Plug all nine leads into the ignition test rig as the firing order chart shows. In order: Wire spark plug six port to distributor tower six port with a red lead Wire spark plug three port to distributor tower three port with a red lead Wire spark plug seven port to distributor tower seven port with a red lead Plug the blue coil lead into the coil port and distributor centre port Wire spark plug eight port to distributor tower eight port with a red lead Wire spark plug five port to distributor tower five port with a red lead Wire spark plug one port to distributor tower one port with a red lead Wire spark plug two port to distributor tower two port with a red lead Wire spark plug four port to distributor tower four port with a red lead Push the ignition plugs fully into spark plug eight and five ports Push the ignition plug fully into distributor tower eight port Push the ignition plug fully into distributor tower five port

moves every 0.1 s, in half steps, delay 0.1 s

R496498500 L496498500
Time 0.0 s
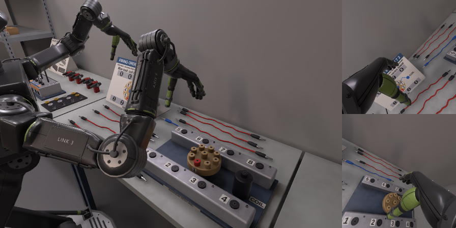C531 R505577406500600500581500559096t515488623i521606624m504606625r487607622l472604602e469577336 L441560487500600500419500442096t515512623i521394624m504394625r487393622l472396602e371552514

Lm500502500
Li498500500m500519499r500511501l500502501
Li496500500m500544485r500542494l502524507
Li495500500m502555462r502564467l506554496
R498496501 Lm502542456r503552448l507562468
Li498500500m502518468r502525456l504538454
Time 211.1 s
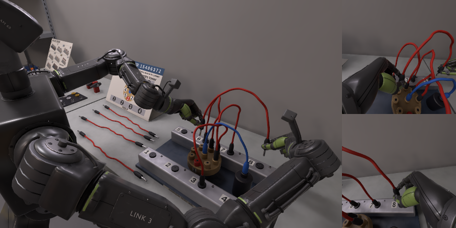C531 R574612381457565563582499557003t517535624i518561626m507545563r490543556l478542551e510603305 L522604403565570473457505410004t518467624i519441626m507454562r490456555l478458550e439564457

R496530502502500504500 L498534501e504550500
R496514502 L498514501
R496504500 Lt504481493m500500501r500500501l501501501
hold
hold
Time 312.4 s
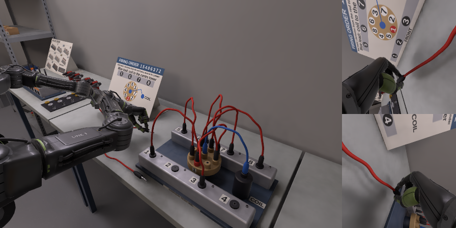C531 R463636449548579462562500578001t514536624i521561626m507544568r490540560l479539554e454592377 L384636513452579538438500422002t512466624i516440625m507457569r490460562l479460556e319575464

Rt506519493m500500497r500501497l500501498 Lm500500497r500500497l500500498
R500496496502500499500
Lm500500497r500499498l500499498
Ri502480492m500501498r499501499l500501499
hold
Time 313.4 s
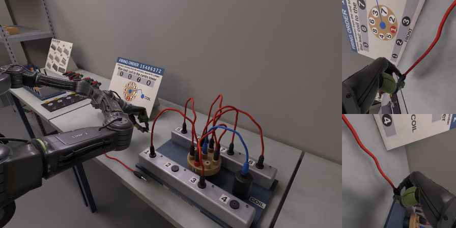C531 R463636449548579462562500578003t516534624i515560625m507545563r490543556l478542550e454592377 L384636513452579538438500422003t516466624i517441626m507455563r490458557l478458551e319575464

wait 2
L499498498
R501504497 L499504498
R503510496 L497514499
R504516494 L497526499
R504522494 L496536500500502500500t502484495i501515495r500499500
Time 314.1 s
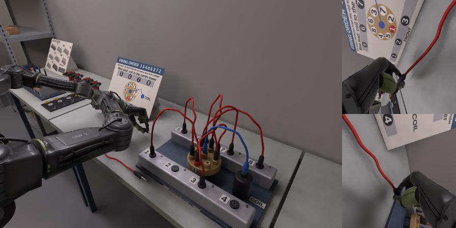C531 R463638449548579462562500578003t516534624i515560625m507545563r490543556l478542550e454593377 L384639513452579538438500422003t516466624i517441626m507455563r490458556l478458551e319576464

R505524493 L496540500t501495499i500505499
R505522493 L496536502t500501500i500499500r500501500e511512499
R504514494501502502500 L499522498t500503500i501497500r500501500
R503506496t501521492 L499510498t500505500i501496500
R501502497500500500500 Lt499505500i499495500m500499504r500501504l500501504
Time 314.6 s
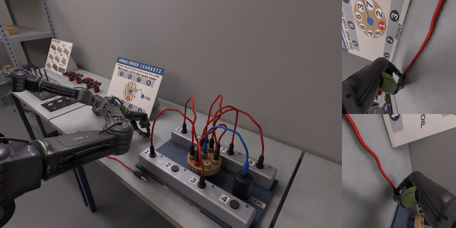C531 R464644448547579462563500578003t516534624i515560625m507545563r490543556l478542550e453595376 L383648514452579539437500422007t516469624i517438626m507455563r490458556l478458551e320579463

L498496496t499504500i499494500m500502507l500501503
L499486498t499502500i498494500m500502508r500501507l501502506
L499474498i499498499m499501506l500500503
L500460496i499501500m499499505r500500504l500500503
L500454496m500500502r500500502l500500502
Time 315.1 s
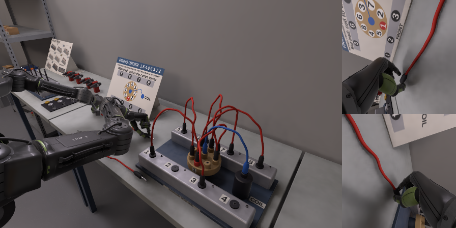C531 R465644449548579462563500578003t516535624i515560625m507545563r490543556l478542550e453595376 L383646514453579539437500422014t515473624i515432625m507457571r490460563l479460556e319578464

L501460497t500499500m500500502r500500502
L501472497
Ll500500501
L499494498
hold
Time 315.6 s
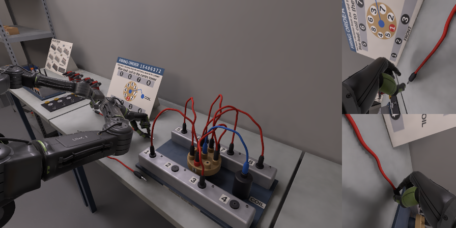C531 R465644449548579462563500578003t516535624i515560625m507545563r490543556l478542550e453595376 L383638514452579539437500422012t515473624i515433626m506457574r490460566l478460559e318575464

Ll501501501
L500498496
L502506495
Rt500521492 L502516495
L504528496
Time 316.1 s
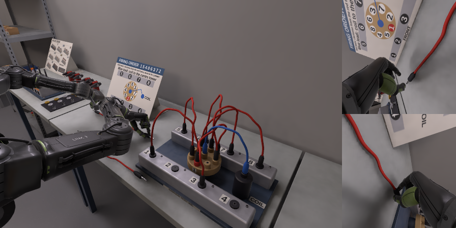C531 R464644449548579462563500578003t516535624i515560625m507545563r490543556l478542550e453595376 L383639514452579538437500422012t515473624i515433626m506457574r490460566l479461560e318576464

L504536496
L503536496501498502500
L501528497t500495500i501506500e518512500
L503516496e509504500
L501504497t500495500i501507500e504502500
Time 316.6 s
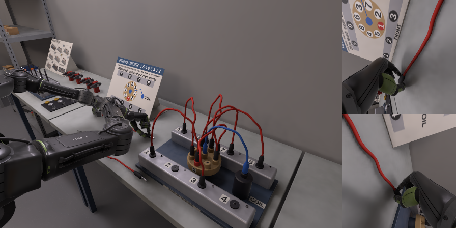C531 R465644449548579462563500578003t514535624i515560625m507545563r490543556l478542550e453595376 L384648514451579538438500422008t515469624i515437626m506457574r490460566l479461560e322580464

L498502496t500495500i501507500
Li501508500
Lt501492498i502511497
L498500496t503475490i505526488m500500498r500500498l500500498
R499490498 L499490494t505461479i508539476m500500497r500500497
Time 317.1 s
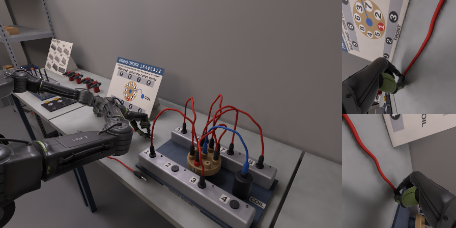C531 R465644448548579462563500578003t514535624i515560625m507545563r490543556l478542550e453595376 L384648514452579539438500422004t515467625i516440627m506457574r490460566l479461560e322580464

R501480497 L501474493t506457475i510542472m500500497l501500497
R500470496t504521492 L504454494t505464481i508535479m500500497r500500497l501499497
R500464496 L505446491t504472487i506529485m500500497r500500497
R500468496e504480504 L503452492t502481492i504522490m500500497r500500497l500500498
R498478496 L503466496t502481493i504521491m500500497r500500497l500500498
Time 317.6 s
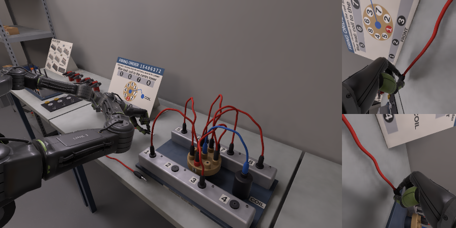C531 R465638448548579462563500578003t515535624i515560625m507545563r490543556l478542550e454593376 L385639512452579538438500422002t515466624i516441626m506457569r490460561l479460555e320577464

R499488498 L501482497m500500497l500500498
Lm500500497r500499497l500499498
hold
Lt503479492m500500497l500499498
Lm500499498r499499498
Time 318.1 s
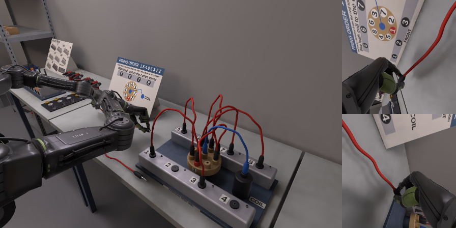C531 R464636449548579462563500578003t515535624i515560625m507545563r490543556l478542550e455591377 L385636512451579538438500422003t515467624i518441626m506456564r490459557l479459552e320575464

hold
hold
R504484496504502503500 L503484492498500496500m500499499r500498499l500499500
R510466493506502504500 L505466484496500493500
R516442488512504507500 L506442472496496487500e487476500
R522422485520508513500 L510426462493494481500e482468500
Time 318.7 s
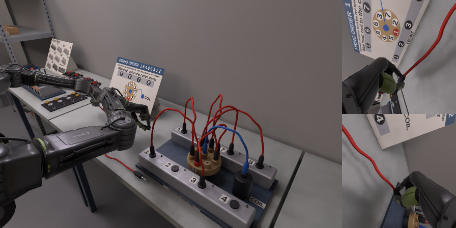C531 R466630448545582465564498577003t515535624i515560625m507545563r490543556l478542550e459589374 L386630509456582536439501421004t515467624i518441626m506455563r490457556l478458551e317572464

R524406486525510514500 L512412452490494476500t505477491i502522490
R524402486527510518500 L515406446487494473500t505473489i503526488
R526402485527510518500 L518404442487492473500t506469486i504530484
R528406480527512518500e533464472 L522408440486492471500t506465483i504534481
R531410473529512517500 L525414438486492471500t507461479i508537478
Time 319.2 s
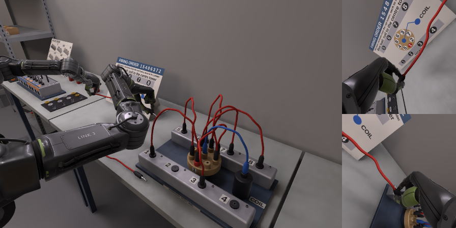C531 R472607445529594482571491570003t515535624i515560625m507545563r490543556l478542550e467582368 L390608496474593526444507417004t516467624i516441625m506455563r490457556l478458551e312566463

R534414470529512517500 L529420432489492472500t506458476i509540475
R537424466527510518500 L533428428489492472500e515472499
R540430463526510516500 L536434424487492473500
R538438459526510516500 L540444422488494475500t504460477
R536446455526510516500 L543452421489494474500t503466483i508536480l500500499
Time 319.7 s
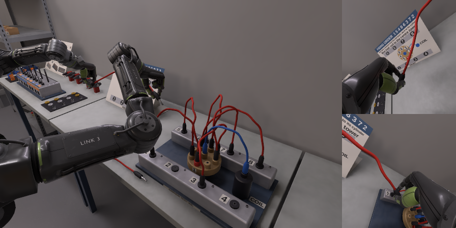C531 R481586438513599505580487559003t515535624i515560625m507545563r490543556l478542550e477577357 L400589477499599513453511412002t518465623i516441625m506455562r490457556l478458551e314559463

R537454453524510517500 L548458416489494474500t501472488i506530485
R538460450523510515500 L551462413488494475500t499480492i504523490m500500499
R534466447523510515500 L554466411488494477500t499481493i504520492e557478499
R531468445523510515500 L554470411488494477500
R531468445525510514500e518510442 L557474412490494476500t501478492i500523490m500500501
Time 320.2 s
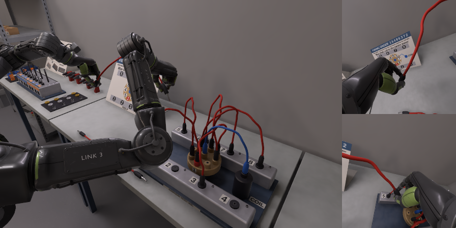C531 R490575426499596528587487548003t515535624i515560625m507545563r490543556l478542550e483579344 L415579453522597504461512409004t516466624i520441626m506455562r490457555l478458550e326554463

R530468447525510514500 L558476414490494476500t503474489i501527487l501500501
R528470448523508515500 L559476417488494475500t504478492i501523490
R525472447523508515500 L559476420488494475500t505473489i503527487
R524474448523510515500 L559476420490494476500t505469486i506530485e578486473
R520474450522510514500 L560476419490494476500t504465483i507534482e578484468
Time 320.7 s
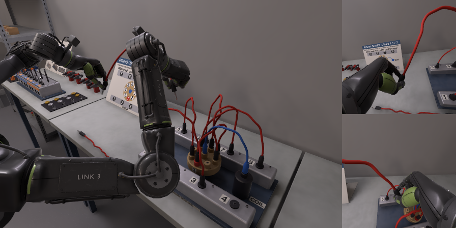C531 R499566411489585552593491536003t515535624i515560625m507545563r490543556l478542550e488584325 L435571428546589495470511405003t517466624i516441625m506455563r490457556l478458551e352550457

R515476450520508514500 L558480422490494476500t504462480i508537478e574490466
R514478455520508513500 L552484434491494478500t504459476i509540474e561486465
R510484466513506509500 L539488452492496484500e536470469
R503486479509504505500 L524488468495498489500t504460477e518468478
R498492492505502502500 L508492485i509541474e509480487
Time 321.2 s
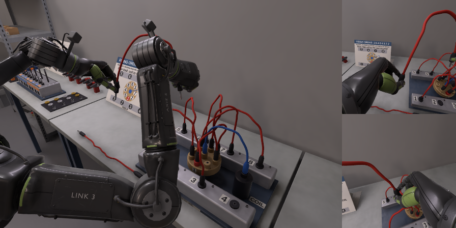C531 R503561401484575565596495529003t515535624i515560625m507545563r490543556l478542550e488586316 L448568412560580492476508403002t518465623i516440625m506455563r490457556l478458551e365545450

Lt503464480i509540476
Lt502470486i507534483m500500499l500500499
Lt500478491i505527488m500499498r500499498l500499499
Lt500482494i504522492m500500499r500500499
Li504522491
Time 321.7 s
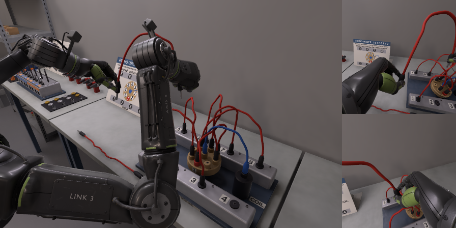C531 R503561400484574566596495528003t515535624i515560625m507545563r490543556l478542550e488587314 L449567411561579492477508403003t517465624i516440626m506454561r490456555l478458550e365542448

R495496498 L495498498t500481493l500501501
L493498499
R494496501
hold
hold
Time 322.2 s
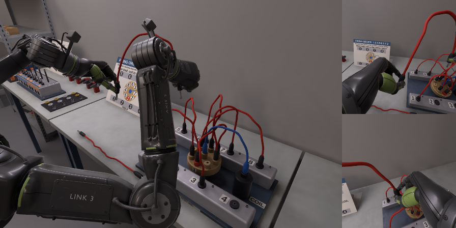C531 R503560400484574566596495528003t515535624i515560625m507545563r490543556l478542550e488587314 L449567411561579492476508403004t517467624i516441626m506455562r490457555l477458551e365542448

hold
B499497500
B495489500
R498498496 B490477500
B485466500
B481457499
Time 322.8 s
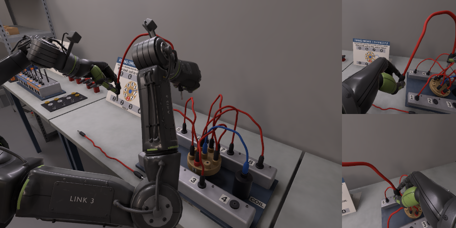C531 R504560397485574565596495528003t515535624i515560625m507545563r490543556l478542550e490587309 L450567408561578491477507403004t517467624i516441626m506455562r490457555l477458551e368542443

B478451499
Lt499480492m500500501r500500501l501500500 B478449500
B479452500
B481457500
B484464500
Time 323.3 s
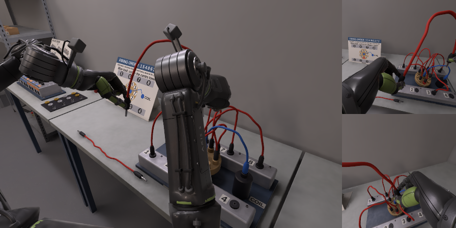C531 R519561369484573566596495528003t515535624i515560625m507545563r490543556l478542550e503587284 L464567379561579492476508403004t516467624i516441626m507455562r490457556l478458551e381542418

B488473500
B493485500
hold
hold
hold
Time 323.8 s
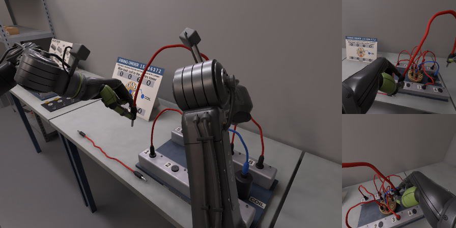C531 R524561357484574566596495528003t515535624i515560625m507545563r490543556l478542550e508586273 L470567368561579492476508403004t515467624i516441626m507455562r490457556l478458551e386543407

hold
hold
hold
hold
hold
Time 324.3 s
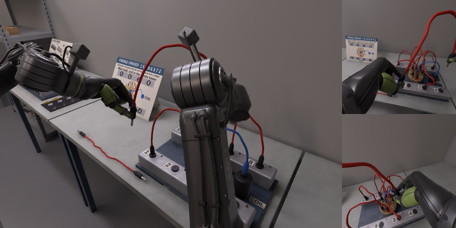C531 R524561357485574566596495528003t515535624i515560625m507545563r490543556l478542550e508587272 L470567368561579492476508403004t515467624i516441626m507455562r490457556l478458551e386542406

Lt502479493i503520492
hold
hold
hold
R500508500501500502500 L503506501
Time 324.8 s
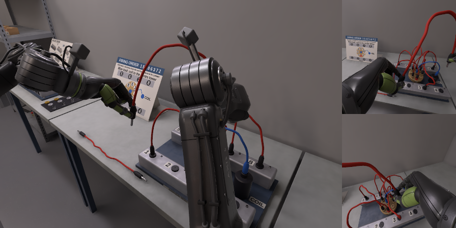C531 R524561358485574566596495528003t515535624i515560625m507545563r490543556l478542550e508587272 L469567369561579491476508403004t515467624i516441626m507455562r490457556l478458551e386542406

R504520507504500503500 L510518506499500498500
R509536513506500504500 L520536513498498496500
R514548520507502505500 L529548517496498497500
R519556520508502507500 L534556519496498497500
R520558519508502507500 L534558519498498496500e513536503
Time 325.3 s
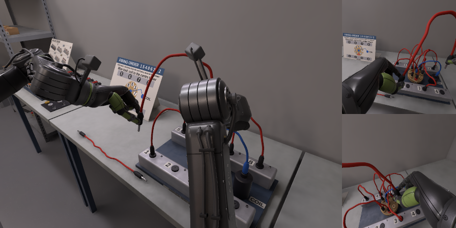C531 R526568361482571569596497527003t515535624i515560625m507545563r490543556l478542550e507592270 L474575371562578491477507403004t515467624i516441626m507455562r490457556l478458551e388548407

R516556519508502507500 L534558519497498495500t503477491i505523490e513536500
R507556519507502505500 L534558519496498496500t503473488i505527487e513540500
R500556518507500505500 L531556518496498496500t502477491i504522490e514538497
R495554518506500504500 L529552517t503473489i505526488
R493552517506502504500 L528552515498498496500t504470486i504531484
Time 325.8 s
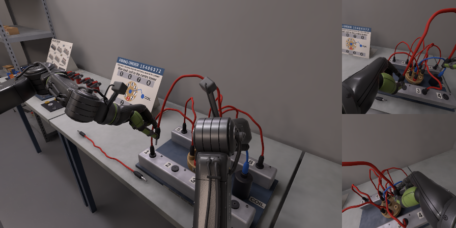C531 R530586367478564574596502527003t515535624i515560625m507545563r490543556l478542550e502605267 L486593377565575490480504402003t514466624i522441626m507455562r490457556l478458551e392560407

R493550517504502504500 L528552515496498496500t507471487i499529485
R493546517504502504500 L525548514496498496500t509478492i501522491m500500499r499500499
R492542520504500504500 L521544512498498496500t508480492i503519492
R490538521504500503500 L517538507i501520491e512522492
R488536521e493516508 L512534505499498498500t506480492i496521490m500500501e508518494
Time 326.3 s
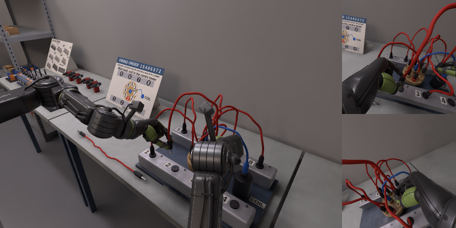C531 R529599372476560577596505526003t515535624i515560625m507545563r490543556l478542550e498611267 L493606381567573489481502402003t514466624i523442626m507455562r490457555l478458551e395569406

R487532520e488516508 L506532504498498496500i501520492e506522495
R488528517503500501500 L505530502i502520492e504520496
R489524514 L505526502497500499500
R492516511 L504518503
R494506505 L501506502t500480493r500500501
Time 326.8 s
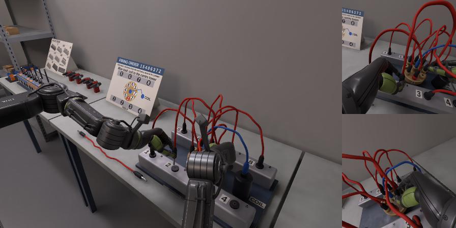C531 R527608377476558578596505526003t515535624i515560625m507545563r490543556l478542550e495616269 L496615382568572488482501402003t519466624i516441626m507455563r489457555l478458551e396574405

hold
hold
hold
L496498500
hold
hold
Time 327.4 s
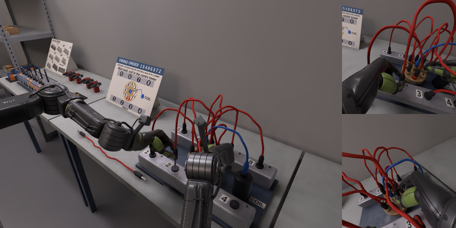C531 R526609378476558578596505526003t515535624i515560625m507545563r490543556l478542550e494617269 L497616382568572488482501402004t519466624i517441626m507455563r490457556l478458551e396575405

R498496501
hold
R496496500 Lt499480492
hold
hold
hold
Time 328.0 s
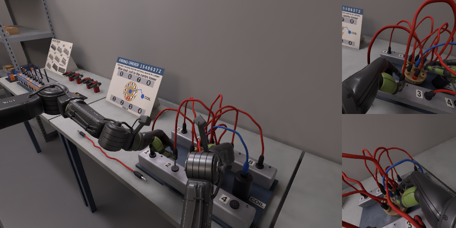C531 R526609378476558578596505526003t515535624i515560625m507545563r490543556l478542550e494617269 L497616382568572488482501402003t518466624i517441626m507455563r490457556l478458551e396575405

hold
hold
hold
hold
R498498501 L497498499502500499500
R498500501499500498500 L497500499
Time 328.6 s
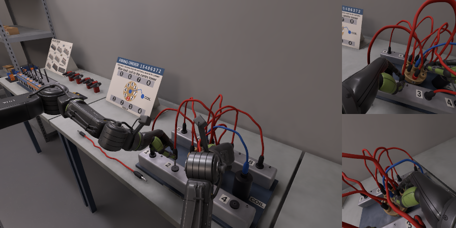C531 R527609378476558578596505526003t515535624i515560625m507545563r490543556l478542550e494617269 L497616382569572488482501402003t517466624i517440626m507455563r490457556l478458551e396575405

R498502501498500496500 L497504499504500498500
R498504501497500495500 L496506502506500499500
R498508501 L496508502
R498510501500500496500 L498510501502500499500
R497512499 L497514499502500499500
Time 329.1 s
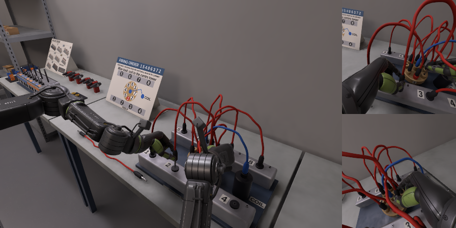C531 R527611378478560577597502526003t515535624i515560625m507545563r490543556l478542550e494618269 L497619382569572491482504402003t517466624i517441626m507455563r490457556l478458551e397576404

R496514500 L496516497
R494510501 L498512496t499481493i503521491
R494508501 L496508497
hold
hold
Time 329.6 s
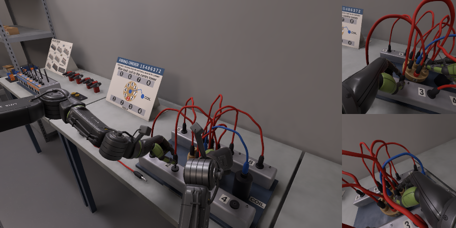C531 R527614378478560577597502526003t515535624i515560625m507545563r490543556l478542550e493619268 L497622382569572491482505402003t517466624i518441626m507455563r490457556l478458551e397578404

L498500501
Lt501476490i502525488
Rt504525490i505475489 Lt502472488i503529485
Rt503523491i504478491 Lt502468485i504533482
Rt504527488i505474488 Lt503464482i507536479
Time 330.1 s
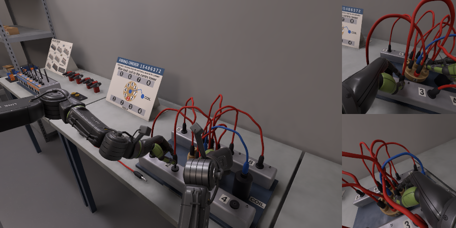C531 R527614378478560577597502526003t515535624i515560625m507545563r490543556l478542550e493619268 L497622382569572491482505402003t517466624i516441625m507455563r490457556l478458551e397579404

Rt504530486i506471486 Lt504461479i508538477
Rt505534483i507467482 Lt504459477i508540474
Rt504530486i506470485m500501499
Rt503522491i504477490r500500499 Li509541474
Rt503520493i504480492
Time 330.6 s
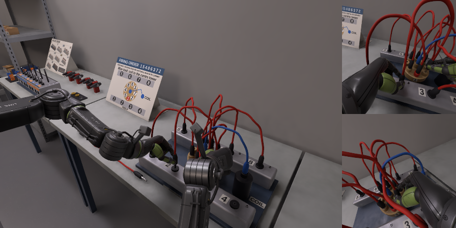C531 R527615378478560577597502526003t515535624i518560625m507546562r490543555l478542550e493619268 L497622382569572491482505402002t517465624i516441625m507455563r490457556l478458551e397579404

hold
Rt501524490i498475488r500500501
Rt502525489i501474488
Rt502520492i501479491
hold
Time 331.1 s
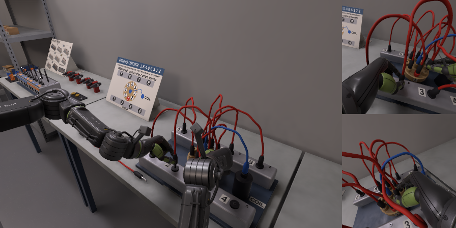C531 R527614378478560577597502526003t515535624i516560625m507546562r490543556l478542550e493619268 L497622382569572491482505402002t516465623i516441625m507455563r490457556l478458551e397579404

Ri503480492
hold
hold
hold
hold
hold
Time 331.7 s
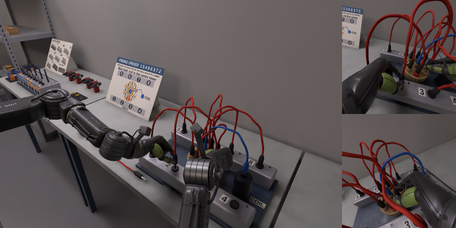C531 R527615378478560577597502526003t515535624i517560625m507546562r490543556l478542550e493619268 L497622382569572491482505402002t516465623i516441625m507455563r490457556l478458551e397579404

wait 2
R497500499 L499502498504500498500
Rt504520493 L499506498506500499500
R498502501 L501514497509500500500e506522490
R498504501 L501522497509500500500e507532488
L500530500t503461478i509542473
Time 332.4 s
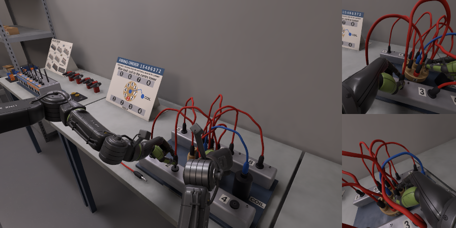C531 R526615378478560577597502526003t516535624i517560625m507546562r490543556l478542550e492619268 L497624381570571495482511402002t517464623i516440625m507455563r490457556l478458551e398582402

Rt504525490i503475489 L499530503
R499504503t504529487i504471486 L499536503t504461478
R499508503t505533484i505468483 L502536504
R499516503t506537481i507464480
R498522501t506540478i508461477 L501516502
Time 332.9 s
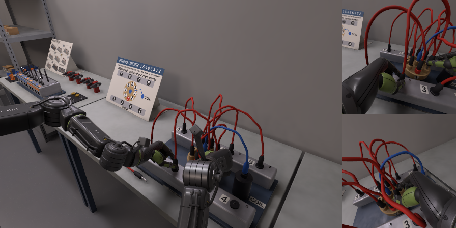C531 R526616378479560577597501526003t516535624i516560625m507546562r490543556l478542550e492619268 L497627381570571496482512402002t519464623i516440625m507455563r490457556l478458551e398585402

R496526502t507542476i509460475 L503508501
R496530502t506541476 L503500501
R496534502 L503496501
R496536502 L503492501
R496526502 L501490502
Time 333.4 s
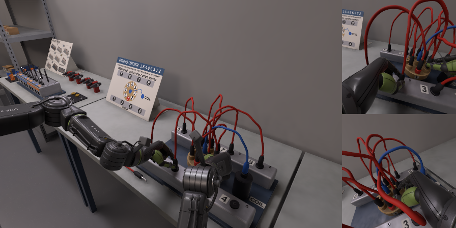C531 R527619378479559578597500526002t518535624i516560625m507546562r490543556l478542550e491621267 L497627381569572496482511402002t517464623i516440625m507455563r490457556l478458551e398584402

R496516502
R496504502
R496496502 L501492502502500499500
R496492502
R496488500
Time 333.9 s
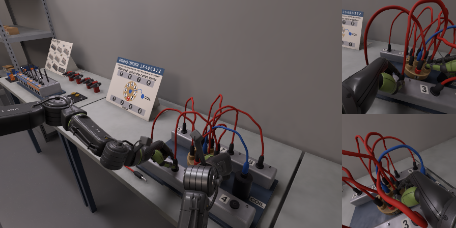C531 R527619378478560577597502526003t517535624i516560625m507546562r490543556l478542550e491621268 L497627381569572496482511402002t517464623i516440625m507455563r490457556l478458551e398584402

hold
hold
R496496500 L499498503
R496502500 L499504503
R496510500 L499512503
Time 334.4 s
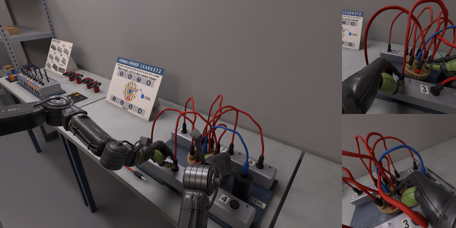C531 R526619378478560577597502526002t516536624i516560625m507546562r490543556l478542550e491621268 L497627381569572496482512402002t517464623i516440625m507455563r490457556l478458551e398584402

R498518501 L499520503e503506496
R498522501t505540477i509459475 L501522502
R498522501t503532485i507467484 L501522502t502469485i506533483
Rt500511496i502488496 L503520501t500489496i502512496
R499516503t500499500i500501500 L503516501t499501500i499499500
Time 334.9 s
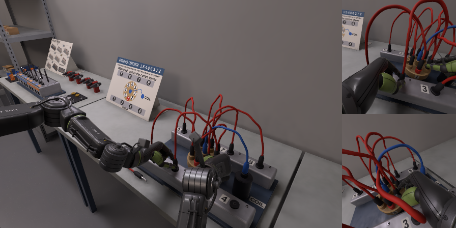C531 R526620378479559578597500526003t517535624i516561625m507546562r490543556l478542550e490622267 L497628381570571496482513402002t519465623i516440625m507455563r490457556l478458551e398585402

R496510502t500497500i500503500 L501510502t499503500i499497500
R497500499t499496500i499505500 L501500502t498505500i499496500
R498484492t498492500i499506500m500499505r500498503l501498502 L492480502t497507501i500494500m500502503r500502503l500502504
R500470482t497493500i499504500m500498507r500499503l501498505 L479468502t497506501i500496500m500501504r500501503l500501503
R500460469499500498500t498496500i500501500m500498509r500498506l500499504e516476474 L465462502t497504501m500501507r500502507l501502506
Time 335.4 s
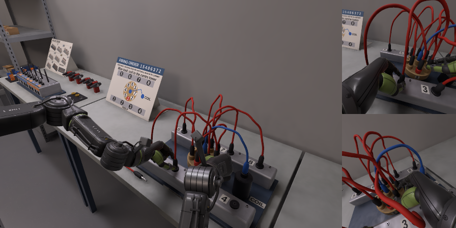C531 R527619377478560577597502526013t516528624i515567625m507545565r490542558l478541551e491621267 L496627382569572496482512402011t517471624i515434626m507456564r490458558l478460553e397584402

R506456459t499500500i500498500r500499504l500499506 L459462502t498501500m500500504r500500504l501501503
R512452456499500498500i500498500m499501503 L460464504501500502500t499499500r500500504l501500502e478472522
R512452456496498497500m499500502r500500502l501499504 L462468503500502504500i500501500m500500502r500500502l500500502
R512448456494498496500m500500502r500500502 L462470505501502506500r500500502
R507446456494496496500m500500502r500500502 L459472507504502507500m500500502r500500502l501501502
